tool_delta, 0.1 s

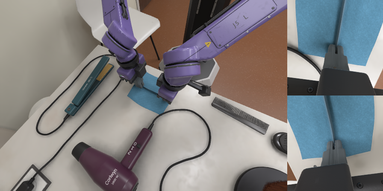R -71 465 285, 11 99 -8, -54 0 -84, 2. L 32 465 219, -12 99 7, 54 1 84, 2. Camera 1241, -10 89 44, 99 12 0

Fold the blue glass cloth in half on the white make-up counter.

R497501503500500500499 L501499504499500500498
